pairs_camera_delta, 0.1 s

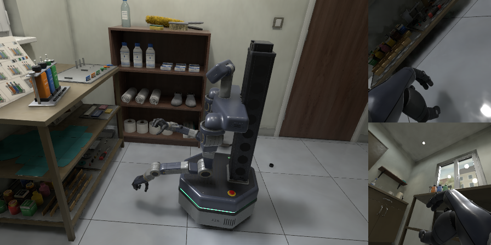R -193 47 1542, -45 53 -72, -26 -85 -46, 53, tips 14 13 124, 24 81 125, 6 81 125, -10 40 66, -22 39 60. L -286 445 1504, -5 89 45, 95 18 -26, 47, tips 15 -16 124, 24 -78 125, 6 -78 125, -10 -41 66, -21 -39 59. Base. Camera 1199, 5 -89 -45

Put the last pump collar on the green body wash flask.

R: position x=+0 y=+0 z=+0 rotation rx=+0.1 ry=+0.0 rz=+0.0 thumb thumb_x=-1 thumb_y=+0 thumb_z=+0 middle middle_x=+0 middle_y=+0 middle_z=+0 ring ring_x=+0 ring_y=+0 ring_z=+0 little little_x=+0 little_y=+0 little_z=+0 | L: position x=+0 y=+0 z=+0 grip=+1 thumb thumb_x=+0 thumb_y=+0 thumb_z=+0 index index_x=+1 index_y=+0 index_z=+0 middle middle_x=+0 middle_y=+0 middle_z=+0 ring ring_x=+0 ring_y=+0 ring_z=+0 little little_x=+0 little_y=+0 little_z=+0 | base forward=-30 left=-2 turn_left=-6.0
